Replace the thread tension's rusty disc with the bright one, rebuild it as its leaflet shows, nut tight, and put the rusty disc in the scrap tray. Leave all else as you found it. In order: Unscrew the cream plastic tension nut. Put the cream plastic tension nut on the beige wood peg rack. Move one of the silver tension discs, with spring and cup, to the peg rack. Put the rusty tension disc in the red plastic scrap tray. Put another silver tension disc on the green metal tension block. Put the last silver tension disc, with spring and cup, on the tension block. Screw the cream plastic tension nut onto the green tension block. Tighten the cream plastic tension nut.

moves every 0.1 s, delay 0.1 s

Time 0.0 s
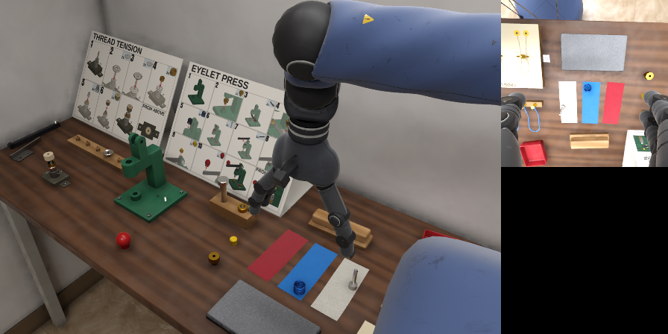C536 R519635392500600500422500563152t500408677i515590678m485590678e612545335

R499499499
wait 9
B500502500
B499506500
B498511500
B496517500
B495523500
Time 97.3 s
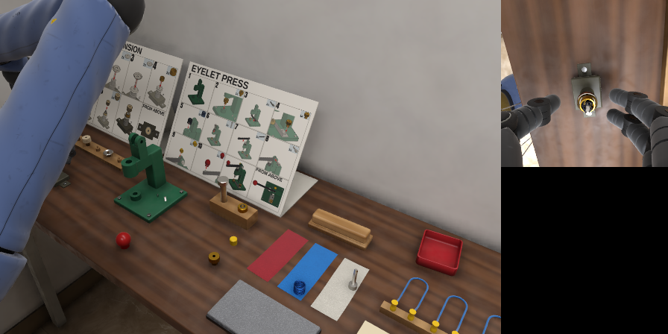C536 R359678500500600499573501568064t500456677i515542678m485543678e439553433

hold
hold
Rt500498501i500503501m500502501
Rt500486503i500514503m500514503
Rt500474504i500528503m500528503
Rt500462501i500541500m500541500
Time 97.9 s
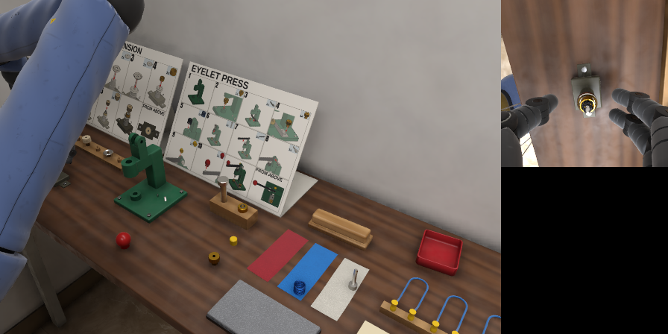C536 R359678500500600499573501568080t500448679i515550680m485550680e439553433

Rt500465497i500530498m500531498
Rt500478496i500521496m500521496
Rt500490496i500509497m500509497
Rt500496498
Rt500498499
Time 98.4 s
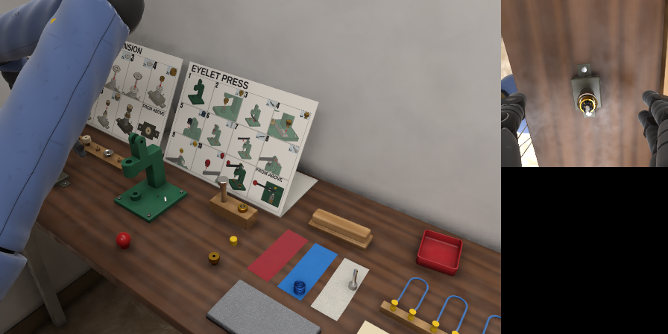C536 R359678500500600499573501568152t500409677i515589678m485589678e439553433

R500500499m500501500
hold
Re502500503
hold
Re501498505
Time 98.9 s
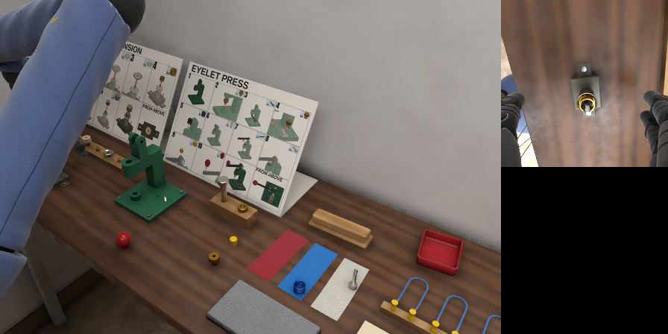C536 R359678500500600499573501568152t500407676i515590678m485591678e439552434

Re501497506
R499499500e501495506
Re501495507
Re502495507
Re502494507
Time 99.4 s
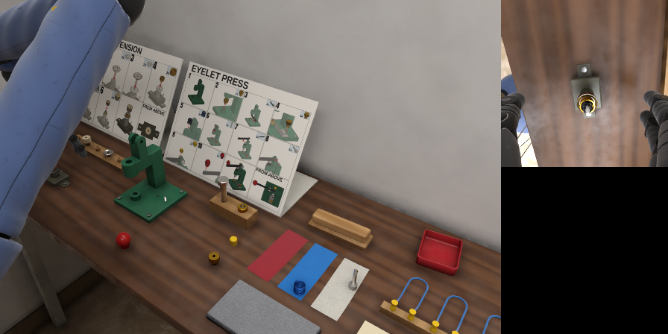C536 R359678500500600499573501568152t500407676i515590678m485590678e439550436

Re501494507
Re501493507
R499500499e501494508
Re501494508
Re501493508
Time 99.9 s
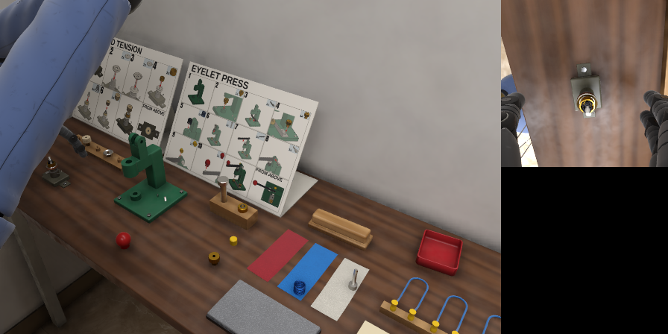C536 R359678500500600499573501568152t500407676i515590678m485590678e439546440

Re501493508
Re501493508
Re501493507
Re501494507
Re501494507
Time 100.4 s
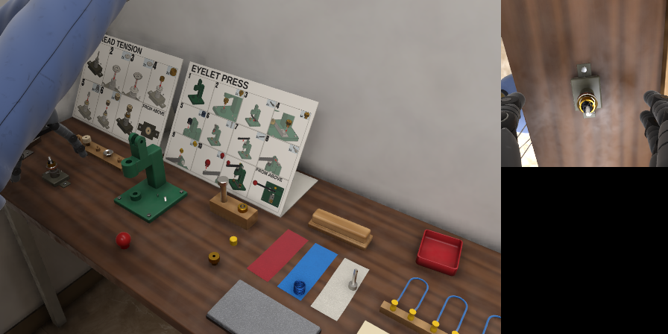C536 R359678500500600499573501568152t500407676i515590678m485590678e439541444

Re500493507
R499498499e500494506
Re500495505
Re501496504
Re501497503
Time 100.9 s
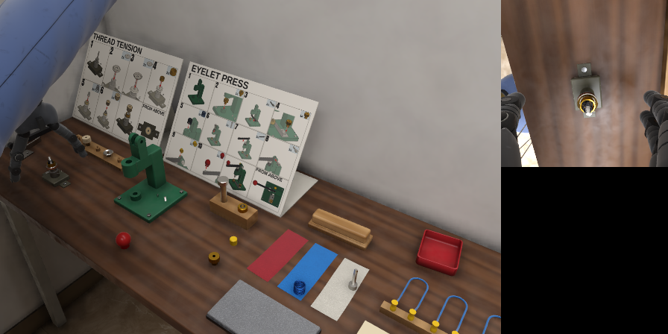C536 R359678500500600499573501568152t500407676i515590678m485590678e438537447

Re501498503
hold
hold
hold
hold
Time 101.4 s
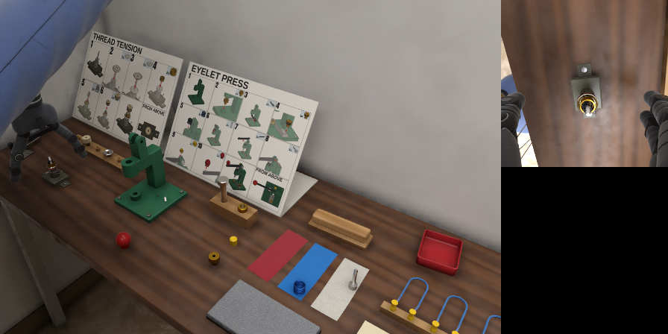C536 R359678500500600499573501568152t500407676i515590678m485590678e438536449

hold
Rt500503500i500497500m500497500
Rt500511500i500489500m500489500
Rt500512500i500488500m500488500
Rt500511500i500489500m500489500
Rt500509500i500489500m500489500
Rt500507500i500489500m500489500
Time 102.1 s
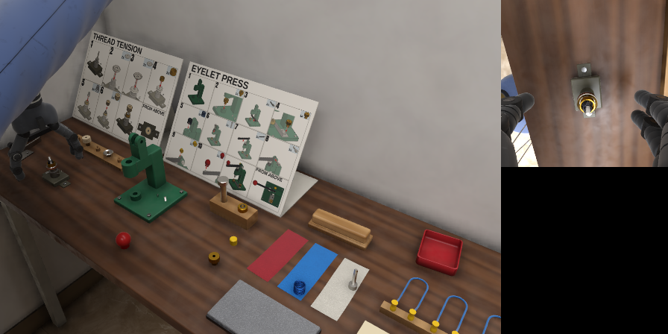C536 R359678500500600499573501568133t500421677i515576678m485577678e438536448

Rt500506500i500489500m500489500
Rt500506500i500489500m500489500
Rt500507500i500488500m500489500
Rt500508500i500488500m500489500
Rt500508500i500488500m500489500
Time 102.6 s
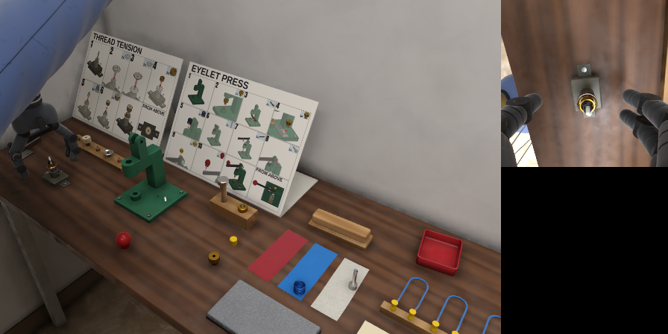C536 R359678500500600499573501568105t500432677i515559678m485560678e438536448

Rt500509500i500488498m500488500
Rt500509500i500488493m500488495
Rt500509499i500488487m500488489
Rt500509499i500488484m500487482
Rt500509498i500489488m500489486
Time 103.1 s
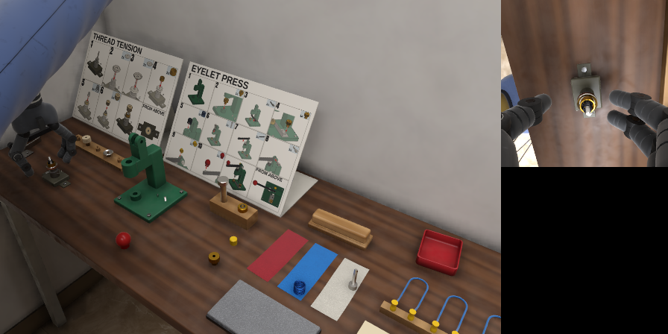C536 R359678500500600499573501568072t500445677i515539669m485540671e438536448

Rt500512491i500490494m500490492
Rt500512487i500491498m500490498
Rt500513485i500495500m500495500
Rt500511490i500496500m500495500
Rt500509495m500498500
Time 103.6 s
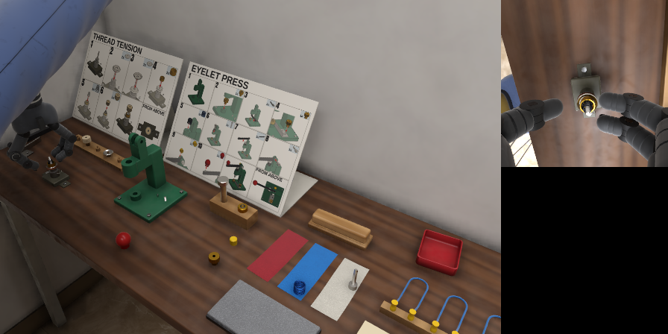C536 R359678500500600499573501568040t500464662i515526660m485526660e438536448

Rt500507498i500499500
Rt500505500
Rt500500501
Rt500502500
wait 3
R499501500
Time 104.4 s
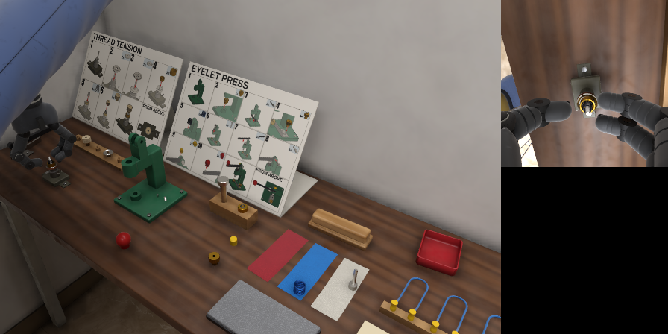C536 R359678500500600499573501568029t500473659i515525660m485525660e438536448

R499503500
R499504499
R500505499
R500504499
R499503499
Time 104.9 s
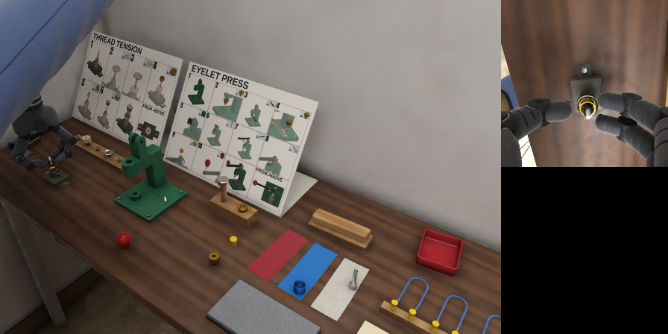C536 R359680500500600499573501568029t500473658i515525660m485525660e438537449

hold
hold
R499499500
hold
Rt500504500i500496500m500496500
Rt500505500i500495500m500495500
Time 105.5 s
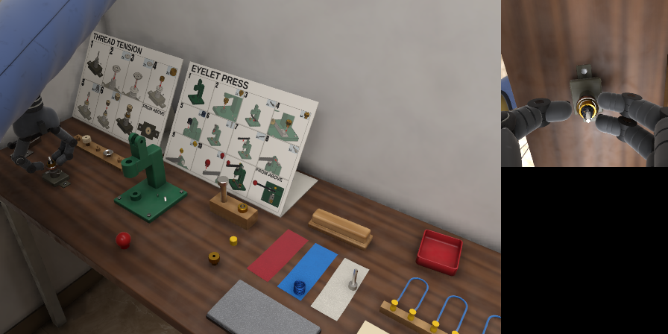C536 R359681500500600499573501568029t500473658i515525660m485525660e438538449

Ri500495500m500495500
Rt500503500i500495500m500495500
Rt500503500i500495500m500495500
Rt500503500i500495500m500495500
R499499499t500503500i500495500m500500499
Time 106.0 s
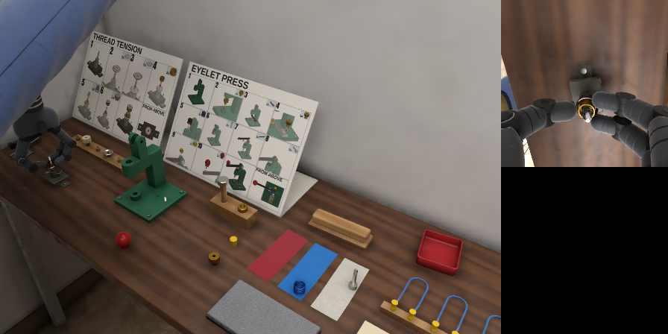C536 R359681500500600499573501568016t500479659i515517660m485519661e438538449

Rt500499500i500499500m500499499
Rt500501499i500498499m500497499
hold
Rm500497499
hold
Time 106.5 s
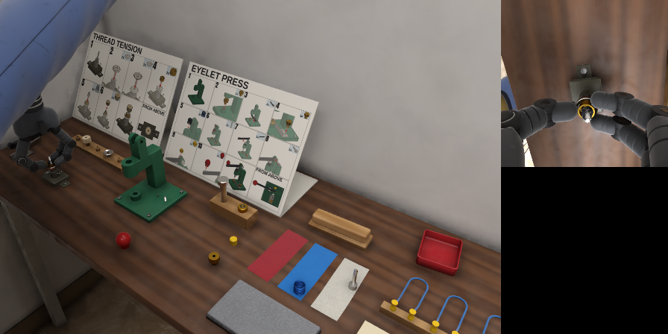C536 R359681500500600499573501568015t500480658i515516661m485519661e438538449

hold
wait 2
Ri500499499
hold
hold
Rm500498499
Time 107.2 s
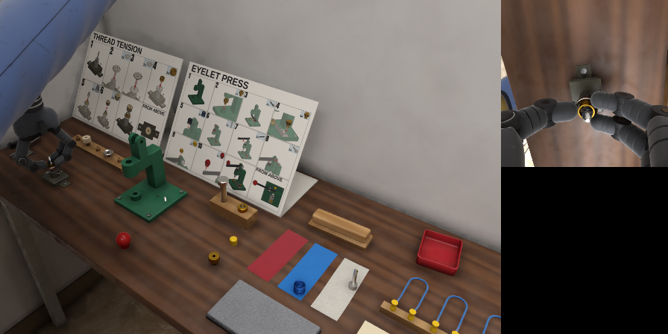C536 R359681500500600499573501568015t500480658i515517660m485519661e438538449

Ri500500501m500499500
Rt500498500i500502500m500502500
Rt500497500i500503500m500503500
Rt500495500i500504500m500505500
Rt500497500
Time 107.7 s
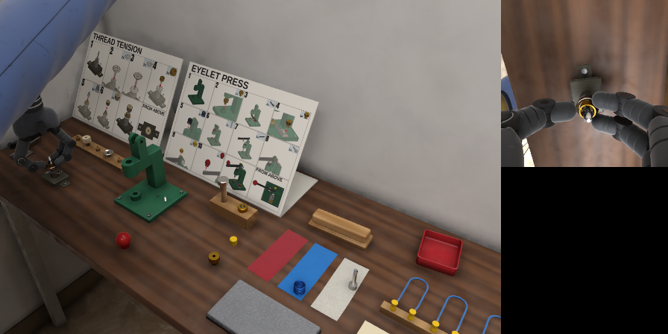C536 R359681500500600499573501568019t500478658i515519661m485521661e438538449

Ri500502500m500502500
Ri500503499m500500499
Ri500502499
hold
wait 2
R500499499502500498500
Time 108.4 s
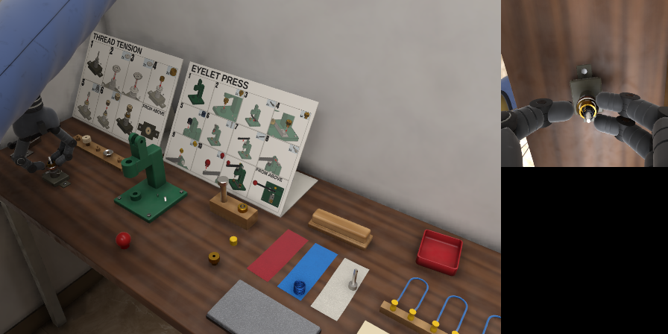C536 R359681500500600499573501568025t500476658i515523660m485523660e438538449

R500500499504500496500
R499500499505500496500
hold
R499499500501500499500
R500499500
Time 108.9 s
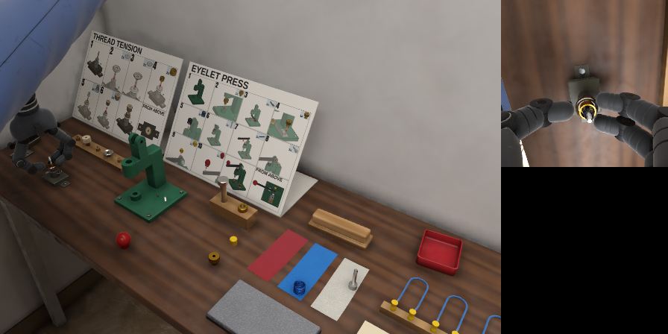C536 R359681500504600505573494568025t500476658i515523660m485523660e435536450

hold
Rt500505500i500495500m500495500
hold
Ri500495500m500495500
Rt500503500i500495500m500495500
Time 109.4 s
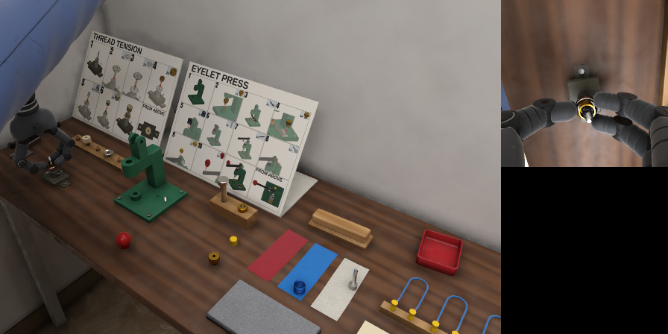C536 R359681500504600505573494568017t500480658i515519660m485519660e435536450

Ri500495500m500495500
Rt500498500i500495500m500499499
Ri500498499m500500499
R499499499t500501499m500497498
hold
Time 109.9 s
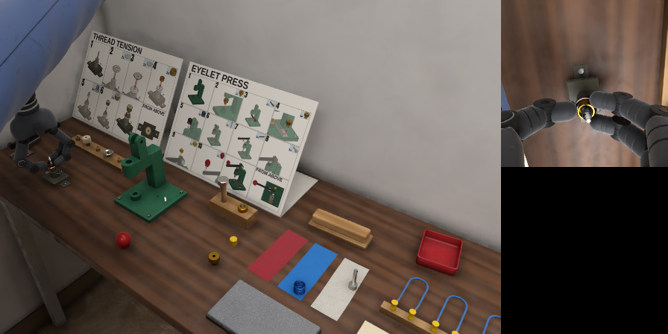C536 R359681500504600505573494568015t500479658i515515661m485518661e435536450

Ri500499499
hold
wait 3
R499498499
R499497499
R499496499
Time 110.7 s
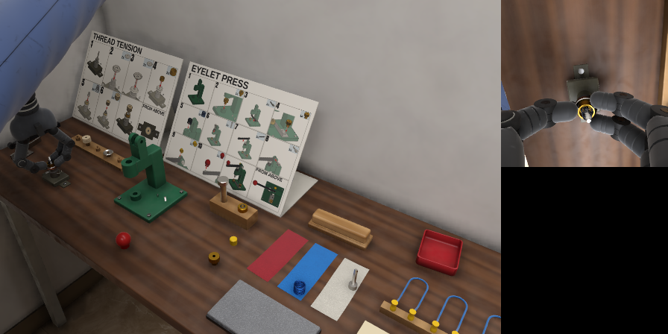C536 R359681500504600505573494568014t500480658i515516660m485518661e435536450

R499496499
R499495499
R499495499
R499495499
R499496499
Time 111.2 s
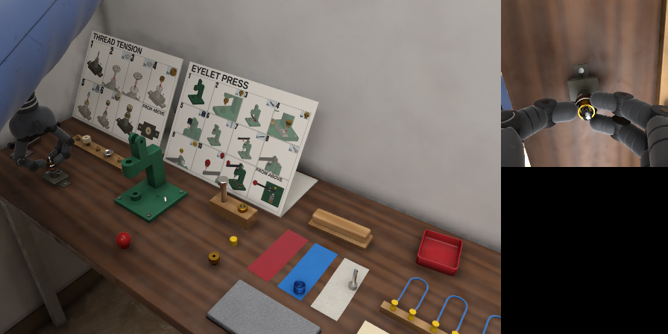C536 R359680500504600505573494568014t500480658i515516661m485518661e435535449

R499496499
hold
hold
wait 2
R499499500
R499498500
